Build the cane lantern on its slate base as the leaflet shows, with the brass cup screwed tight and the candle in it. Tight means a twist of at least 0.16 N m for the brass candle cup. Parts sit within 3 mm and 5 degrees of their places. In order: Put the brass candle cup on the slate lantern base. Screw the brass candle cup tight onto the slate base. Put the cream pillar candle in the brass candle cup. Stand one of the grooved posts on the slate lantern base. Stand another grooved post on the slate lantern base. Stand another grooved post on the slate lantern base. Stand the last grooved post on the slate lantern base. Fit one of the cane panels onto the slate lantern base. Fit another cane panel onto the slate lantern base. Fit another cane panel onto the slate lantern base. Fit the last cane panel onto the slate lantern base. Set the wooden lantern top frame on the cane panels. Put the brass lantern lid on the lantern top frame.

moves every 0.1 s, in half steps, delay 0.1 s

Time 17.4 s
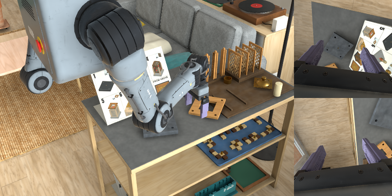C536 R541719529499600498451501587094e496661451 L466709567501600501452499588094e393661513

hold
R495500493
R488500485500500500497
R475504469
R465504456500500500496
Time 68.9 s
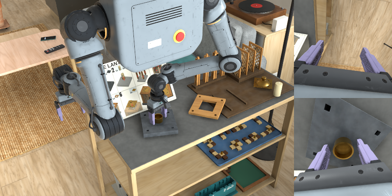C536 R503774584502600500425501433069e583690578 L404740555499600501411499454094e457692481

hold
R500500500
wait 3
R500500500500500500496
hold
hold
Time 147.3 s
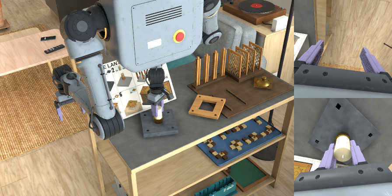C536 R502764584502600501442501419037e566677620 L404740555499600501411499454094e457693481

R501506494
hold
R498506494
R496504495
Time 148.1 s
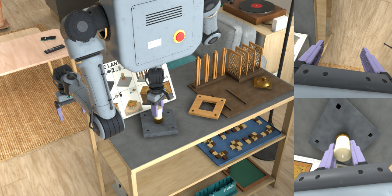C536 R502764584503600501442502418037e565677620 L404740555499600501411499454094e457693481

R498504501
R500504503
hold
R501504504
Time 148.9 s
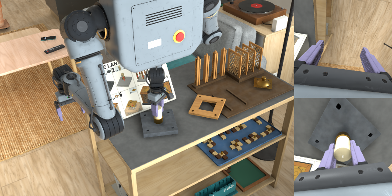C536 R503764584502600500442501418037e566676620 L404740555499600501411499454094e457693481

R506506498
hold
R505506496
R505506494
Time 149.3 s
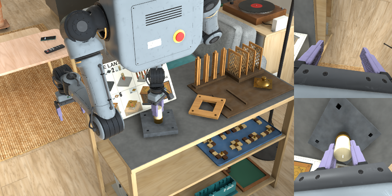C536 R503764584502600500442501419037e566677620 L404740555499600501411499454094e457693481

R504504492
R504506492
R501506492
R500506490
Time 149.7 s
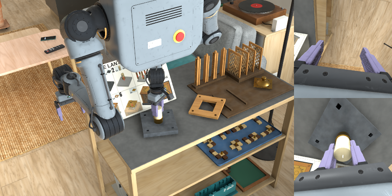C536 R503764584502600501442502419037e566677620 L404740555499600501411499454094e457693481

hold
R498506491
R497504492
R495504494
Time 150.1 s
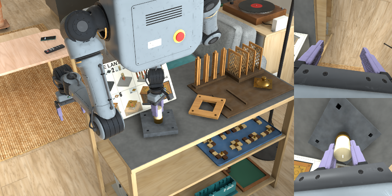C536 R502764584503600501442503419037e565677620 L404740555499600501411499454094e457693481

R496504495
hold
R496504498
R497504500
R499504498
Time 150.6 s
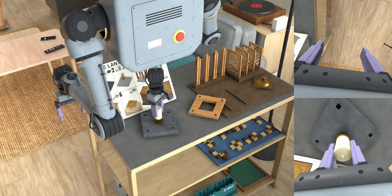C536 R502764584503600501442502419037e565677620 L404740555499600501411499454094e457693481

hold
R500504497
R500504500
R499504498
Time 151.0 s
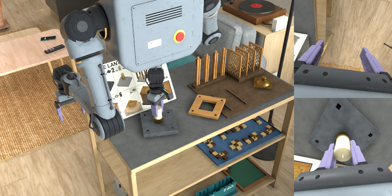C536 R502764584502600501442502419037e565677620 L404740555499600501411499454094e457693481

R499504498500502500500
R502504499500504500500
R500504500500502500500
R499504498500496500500
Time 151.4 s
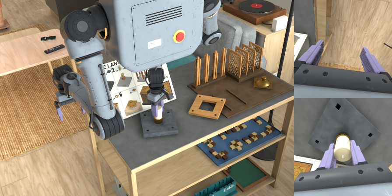C536 R502764584502600500441502419037e566677620 L404740555499600501411499454094e457693481

R499506498500494500500
hold
R500504500499504498500
R502504499499508498500
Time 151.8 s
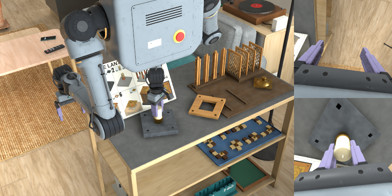C536 R502764584502600500443502418037e566677620 L404740555499600501411499454094e457693481

R499504498500504500500
R500504500500496500500
R500504500500492500500
R500504500500496500500
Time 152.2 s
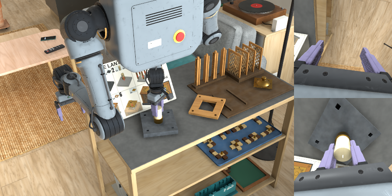C536 R502764584502600500442501419037e566677620 L404740555499600501411499454094e457693481

R502506499500504500500
R502504499500508500500
R501504502
R502504499499498498500
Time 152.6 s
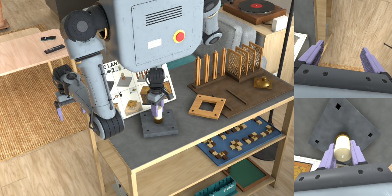C536 R502764584502600500441501419037e566677620 L404740555499600501411499454094e457693481

R502506499499494498500
R502506499500494500500
R503504498500500500500
R502504496500506497500
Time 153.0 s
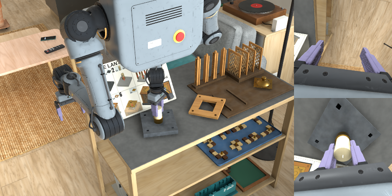C536 R502764584502600500443501418037e566677620 L404740555499600501411499454094e457693481

R500504497499506498500
R502506496500500500500
R499506496500494500500
R499504496499494498500
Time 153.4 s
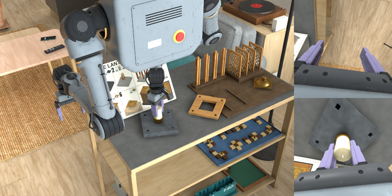C536 R502764584502600501441502419037e566677619 L404740555499600501411499454094e457693481

hold
R499506498500506500500
R499504498500508500500
R499504498500502500500
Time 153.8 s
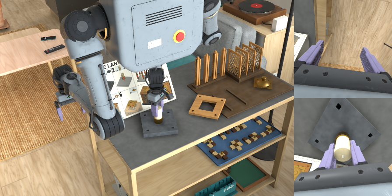C536 R502764584502600501442502419037e566677619 L404740555499600501411499454094e457693481

R500504500500496500500
R498504501498494501500
R501504502
R501504502500504500500
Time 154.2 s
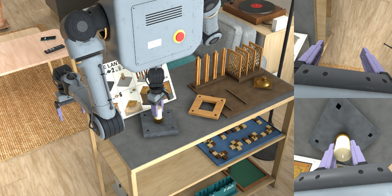C536 R502764584502600500443501418037e566677620 L404740555499600501411499454094e457693481

R503506500502508499500
hold
R504504499499498498500
R504504499499492498500
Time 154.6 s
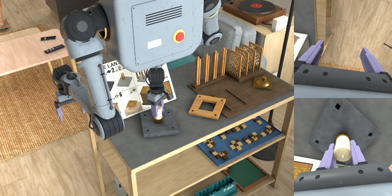C536 R502764584502600500441501419037e567677619 L404740555499600501411499454094e457693481

R505504496
R504506495502502499500
R504506495499506498500
R504506495499506498500
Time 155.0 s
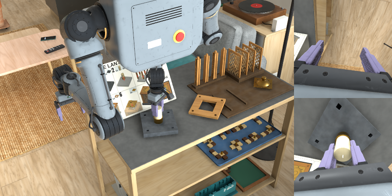C536 R503764584502600501442502418037e567677619 L404740555499600501411499454094e457693481

R502504493499500498500
R500506493499494498500
R498506491499494498500
R500506493499500498500
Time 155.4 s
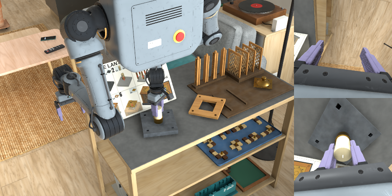C536 R502764584502600501443502418037e566678619 L404740555499600501411499454094e457693481

R498504494497506500500
R498504494498508501500
R496504495498502501500
R496506498497496500500
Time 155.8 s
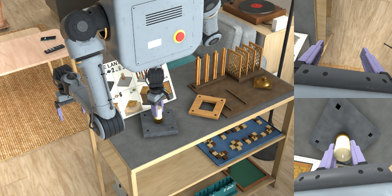C536 R502764584503600501441502419037e566678619 L404740555499600501411499454094e457693481

R496504498498494501500
hold
R497504500500504500500
R498504501500508500500
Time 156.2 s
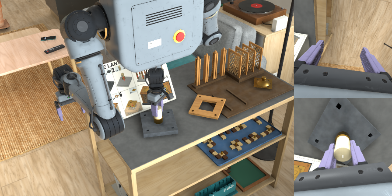C536 R502764584502600501443502418037e566678619 L404740555499600501411499454094e457693481

R500504503500504500500
R500504503500498500500
R502504503500494500500
R504504505
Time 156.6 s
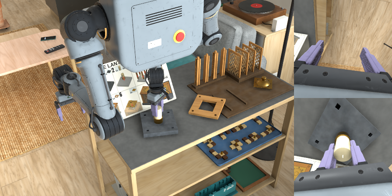C536 R502764584503600500442501419037e566678619 L404740555499600501411499454094e457693481

R502504503502502499500
R504504502502508499500
R506504501
R504506499500498500500
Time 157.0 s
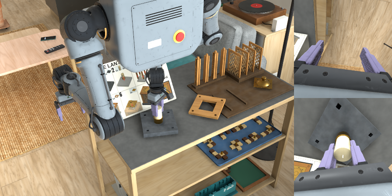C536 R503764584502600500441501419037e567677619 L404740555499600501411499454094e457693481

R506506498500492497500
R505506496
R503504498499502498500
R504504495499506498500
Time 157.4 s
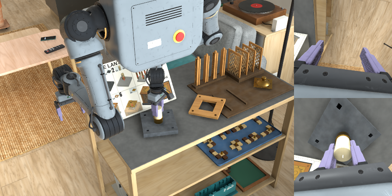C536 R503764584502600500443502418037e567677619 L404740555498600501411499454094e457693481

R504506495499506498500
R502506496499500498500
R501506494499494498500
R502506493
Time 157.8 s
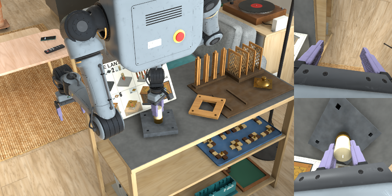C536 R503764584502600500441501419037e567678619 L404740555499600501411499454094e457693481

R504506495
R502504496499504498500
R502504496499506498500
R501506494
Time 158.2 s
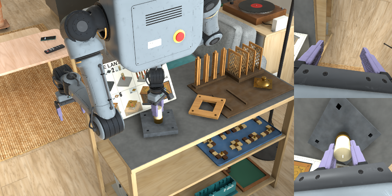C536 R502764584502600501442502419037e567678619 L404740555499600501411499454094e457693481

R502506496500496500500
R502506496500494500500
hold
R502504499499504498500
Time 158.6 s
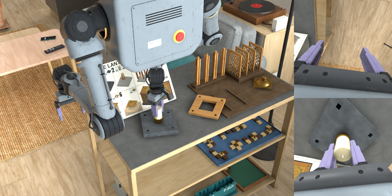C536 R502764584502600501443502418037e567678619 L404740555499600501411499454094e457693481

R503504498499506498500
hold
R502506496499498498500
R503506498499494498500
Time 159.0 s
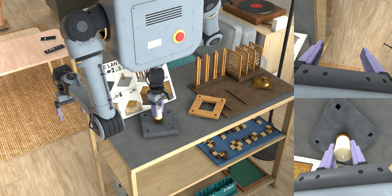C536 R502764584502600501441502419037e567678618 L404740555499600501411499454094e457693481

hold
R502504496500502500500
R504504495500506500500
R502506496
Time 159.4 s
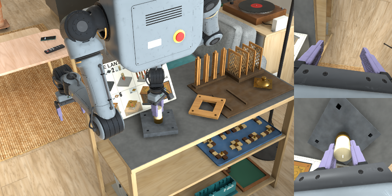C536 R502764584502600501442502418037e567678618 L404740555499600501411499454094e457693481

R500506497499498498500
R499506496499494498500
R499504496
hold
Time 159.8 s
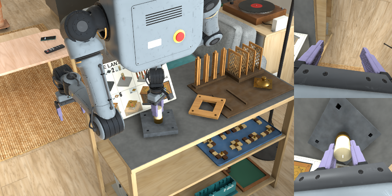C536 R502764584502600501443502418037e567678618 L404740555499600501411499454094e457693481

R500504497499506498500
R499506498
R500504500500502500500
R502504499500496500500
